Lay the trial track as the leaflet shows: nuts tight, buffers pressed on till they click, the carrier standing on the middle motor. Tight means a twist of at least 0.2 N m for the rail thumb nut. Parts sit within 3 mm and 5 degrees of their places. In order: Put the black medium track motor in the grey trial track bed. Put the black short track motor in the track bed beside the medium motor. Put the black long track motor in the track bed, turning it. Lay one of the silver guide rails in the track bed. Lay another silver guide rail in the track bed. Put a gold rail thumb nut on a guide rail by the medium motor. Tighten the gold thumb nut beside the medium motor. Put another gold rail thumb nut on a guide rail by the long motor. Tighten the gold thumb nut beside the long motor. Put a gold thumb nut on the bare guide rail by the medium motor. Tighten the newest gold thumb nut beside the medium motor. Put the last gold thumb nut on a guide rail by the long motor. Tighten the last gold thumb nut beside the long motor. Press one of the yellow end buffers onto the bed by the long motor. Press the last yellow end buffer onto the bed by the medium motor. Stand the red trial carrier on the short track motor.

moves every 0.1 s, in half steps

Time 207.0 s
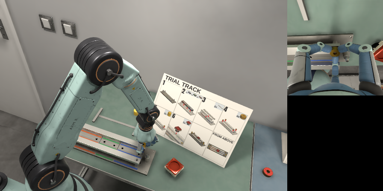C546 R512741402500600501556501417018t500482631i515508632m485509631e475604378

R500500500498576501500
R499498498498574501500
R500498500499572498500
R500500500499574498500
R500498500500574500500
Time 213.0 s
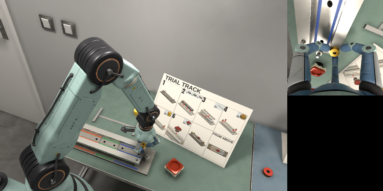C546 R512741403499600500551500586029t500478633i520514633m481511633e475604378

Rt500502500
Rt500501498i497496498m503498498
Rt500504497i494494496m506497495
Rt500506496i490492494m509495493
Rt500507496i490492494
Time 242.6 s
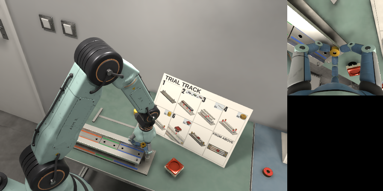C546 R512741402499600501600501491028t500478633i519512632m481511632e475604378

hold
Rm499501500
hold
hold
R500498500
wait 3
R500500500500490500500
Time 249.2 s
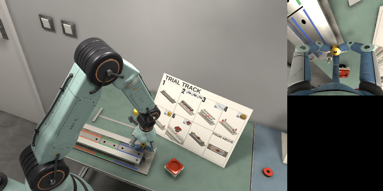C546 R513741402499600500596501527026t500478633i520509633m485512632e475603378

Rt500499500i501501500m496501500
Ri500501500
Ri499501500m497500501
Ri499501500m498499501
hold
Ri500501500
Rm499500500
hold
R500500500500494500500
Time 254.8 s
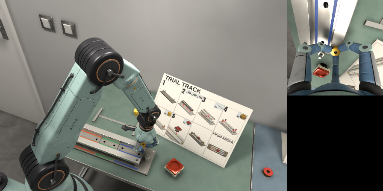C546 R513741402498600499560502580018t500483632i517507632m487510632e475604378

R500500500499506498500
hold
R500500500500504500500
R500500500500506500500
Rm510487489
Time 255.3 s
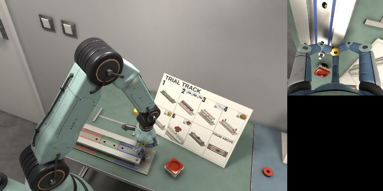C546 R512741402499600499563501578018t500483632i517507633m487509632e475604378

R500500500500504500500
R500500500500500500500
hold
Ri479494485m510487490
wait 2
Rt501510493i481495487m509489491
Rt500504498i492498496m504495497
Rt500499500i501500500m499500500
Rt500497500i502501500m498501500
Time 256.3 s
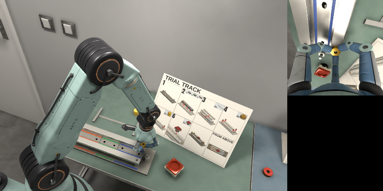C546 R513741402499600499563501578020t500482632i518507633m486509632e475604378

Rt500495500i504503500m496502500
Rt500489501i508507500m490505500
Rt500491501i507508500
Rt500495500i504505500m493503501
Ri501502500
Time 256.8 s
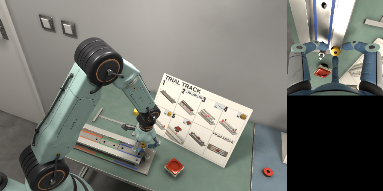C546 R512741402499600499563501577041t500472633i526514633m476514632e475604378

Ri499500500
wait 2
R500492500
R500484500
R500476500
R500468500
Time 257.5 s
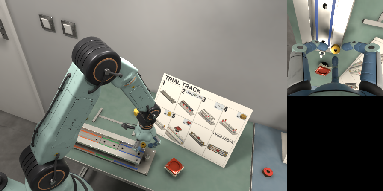C546 R512738402499600499563501577040t500472633i525514633m476514633e473602377

R498460505
R490460513
R475466529500498500500
R464476544500496500500
R458486551500494500500
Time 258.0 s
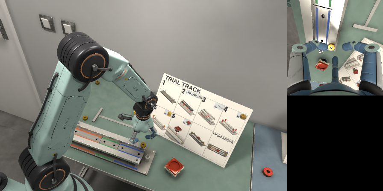C546 R508728408499600499562501578040t500472633i525514633m476514633e465598375

R456494552500492500500
R455498554501492502500
R455498554501492502500
R455498554501492502500
R453500557502492499500
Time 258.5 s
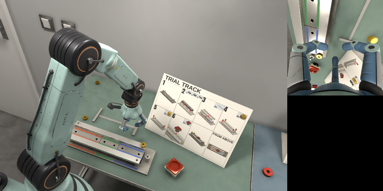C546 R495727422499600499556502583040t500472633i525514633m476514633e460598380

R453500557502490499500
R455500554501490502500
R459502555501492502500
R464502557503492501500
R465504559503492501500
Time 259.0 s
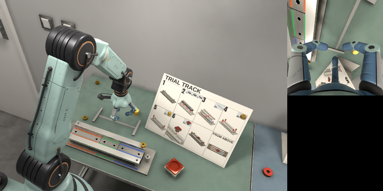C546 R484728437499600499549501587040t500472633i525514633m476514633e456600387

R466504561500492500500
R468506562500492500500
R470506561502490499500
R470508561503490501500
R468508562501492502500
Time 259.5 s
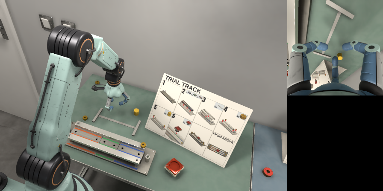C546 R475729454499600499542501591040t500472633i525514633m476514633e453606396

R468506562500492500500
R468504562502490499500
R468506562502492499500
R467506564502492499500
R469506564503492501500
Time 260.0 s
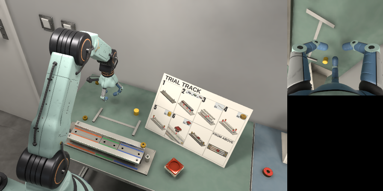C546 R466731471500600499535500594040t500472633i525514633m476514633e450613406

R472506560501492502500
R471506563500490500500
R469506564502490499500
R469506564502492499500
R469506564500492500500
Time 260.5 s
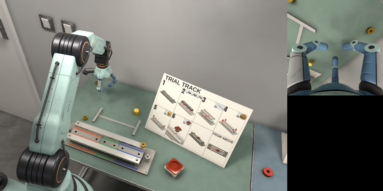C546 R458732488500600500527500596040t500472633i525514633m476514633e446623416

R470506561500492500500
R468506562503492501500
R468506562503492501500
R468508562502490499500
R471514558502492499500
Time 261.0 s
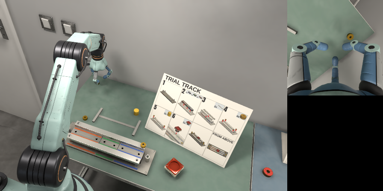C546 R449734505500600500519500598040t500472633i525514633m476514633e442638426

R472520556
R478532543500498500500
R486540529
R491540521
R492534514
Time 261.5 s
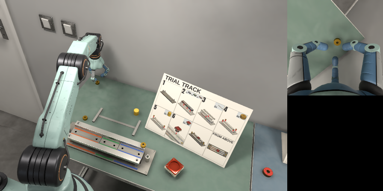C546 R444742516500600499517501599040t500472633i525514633m476514633e439656433

R496526506
R497518503
hold
hold
hold
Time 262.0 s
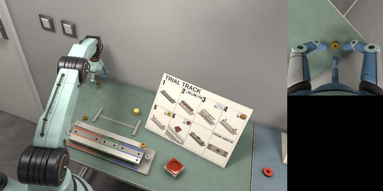C546 R443746517500600500517500599040t500472633i525514633m476514633e439659434

hold
R500504500
R501508502
R501512502
R501512502
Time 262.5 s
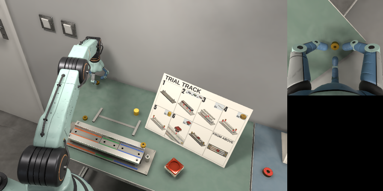C546 R443748517500600500517500599040t500472633i525514633m476514633e439661434

R500512500
R502512499
R500512500
R499512498
R499512498
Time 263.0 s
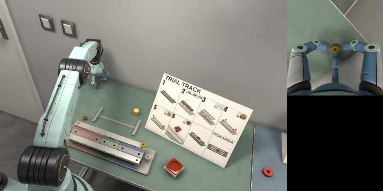C546 R443751517500600500517500599040t500472633i525514633m476514633e439662434

R500512500
R500512500
R500512500
R500510500
R501506502
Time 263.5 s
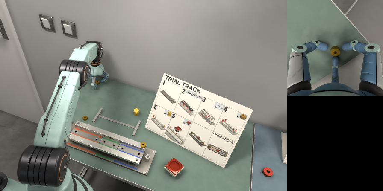C546 R443754517500600500517500599040t500472633i525514633m476514633e439664435

R501504502
R500506500
R500506500
R500500500
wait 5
Rt500505500i496498500m504498500
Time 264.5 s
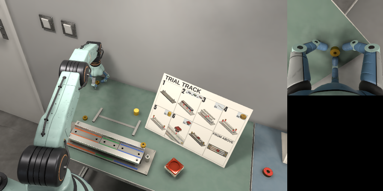C546 R443755517500600500517500599040t500472632i524514632m476514633e439665435

hold
Rt500505500i496498500m504497500
Rt500503500i496498500m504497500
Rt500503500i496498500m504497500
Ri496498500m504498500
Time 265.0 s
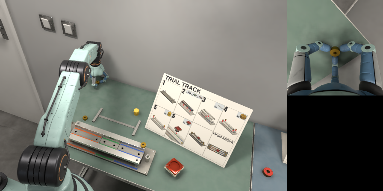C546 R443755517500600500517500599026t500479633i518511633m482510633e439665435

Rt500503500i496497500m504498500
Rt500503500i496497500m504498500
Rt500504500i496497500m504498500
Rt500500499i499499499m501499499
Rt500502498i496498497m504498497
Rt500504497i494497495m507496495
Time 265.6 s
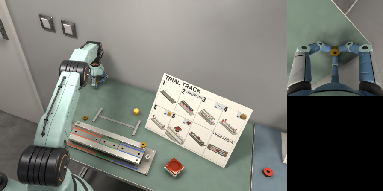C546 R443755517500600500517500599020t500481632i515509632m485508632e439665435

Rm506497496
hold
Rt500503498
hold
hold
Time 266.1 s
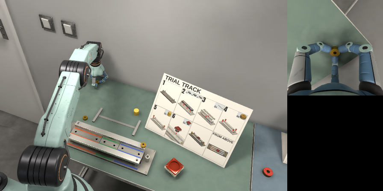C546 R443755517500600500517500599019t500481632i515508632m485508632e439665435

R500496500
R499492498
R499488498
R499486498
R499482496
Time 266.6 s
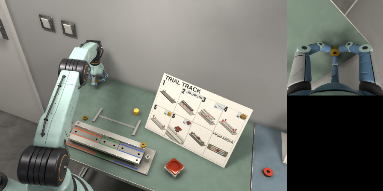C546 R443752517500600500517500599019t500481632i515508632m485508632e439663434

R499478496
R498474494
R498474490
R499470486
R498468484500498500500
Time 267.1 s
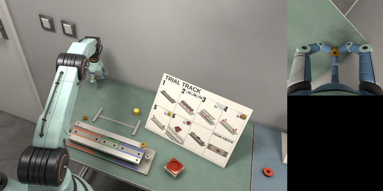C546 R443745514500600500516500599019t500481632i515508632m485508632e439655432

R497468482500488500500
R496470480500476500500
R496470478500468500500
R495472476498466501500
R497474475498466501500
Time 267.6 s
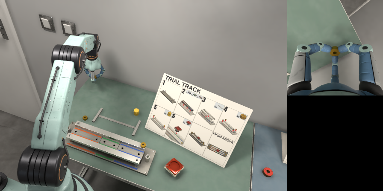C546 R442737508500600500491500600019t500481632i515508632m485508632e438642428

R498476473500464500500
R497478471500464500500
R497480469500466500500
R496484467498466501500
R497488465498464501500
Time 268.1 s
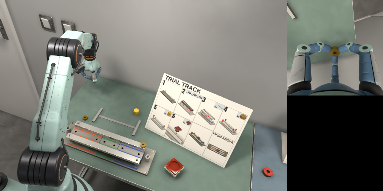C546 R441732500499600500459500591019t500481632i515508632m485508632e438631422

R497492465500466500500
R498494467500466500500
R497494465499464498500
R497496465499464498500
R494500464498466501500
